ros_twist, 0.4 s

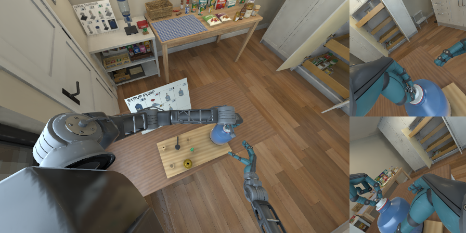R 570 -52 983, 6 96 -27, 100 -6 0, 96, tips 15 -12 123, 21 106 124, 4 106 125, -13 107 122. L 600 66 1030, 1 0 -100, -97 23 -1, 12, tips 16 -31 125, 24 -59 126, 6 -58 125, -10 -43 56. Base. Camera 196 51 1668, 25 36 -90, 82 -58 0

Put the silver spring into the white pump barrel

right_twist: {linear: {x: 0.000, y: 0.000, z: 0.000}, angular: {x: 0.00, y: 0.00, z: 0.00}}
right_gripper: {position: 0.096}
right_thumb: {thumb_x: 0.000, thumb_y: 0.000, thumb_z: 0.000}
right_index: {index_x: 0.000, index_y: 0.000, index_z: 0.000}
right_middle: {middle_x: 0.000, middle_y: 0.000, middle_z: 0.000}
right_ring: {ring_x: 0.000, ring_y: 0.000, ring_z: 0.000}
left_twist: {linear: {x: 0.000, y: 0.000, z: 0.000}, angular: {x: 0.00, y: 0.00, z: 0.00}}
left_gripper: {position: 0.022}
left_thumb: {thumb_x: -0.003, thumb_y: 0.038, thumb_z: 0.007}
left_index: {index_x: 0.003, index_y: -0.026, index_z: 0.005}
left_middle: {middle_x: 0.000, middle_y: -0.021, middle_z: 0.002}
left_ring: {ring_x: 0.000, ring_y: 0.000, ring_z: 0.000}
cmd_vel: {linear: {x: 0.000, y: 0.000}, angular: {z: 0.000}}
